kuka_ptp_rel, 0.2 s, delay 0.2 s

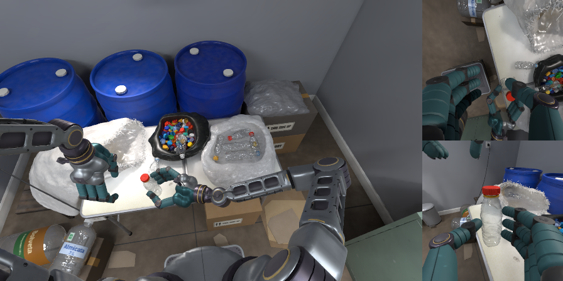R joints 51 94 35 122 131 23 -166, 534 194 203, 41 87 -28, 91 -42 3, 54, tips 0 -44 231, 37 37 234, 0 39 234, -37 37 234. L joints 43 21 31 128 -51 40 -168, 494 350 368, 1 -1 -100, 97 -26 1, 68, tips 0 49 232, 37 -46 234, 0 -46 234, -37 -46 235. Torso joints 231. Camera 47 -10 1223, 57 -9 -81, -15 -99 0

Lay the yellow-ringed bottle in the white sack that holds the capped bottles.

R: PTP_REL {A1 -3.78, A2 -7.59, A3 -0.57, A4 1.13, A5 6.89, A6 -2.25, A7 -0.31}
R: GRIP(39.5)
L: PTP_REL {A1 1.15, A2 -1.31, A3 0.02, A4 -0.17, A5 1.68, A6 -0.01, A7 -0.21}
L: GRIP(67.1)
SET_torso({t1 -1.3})
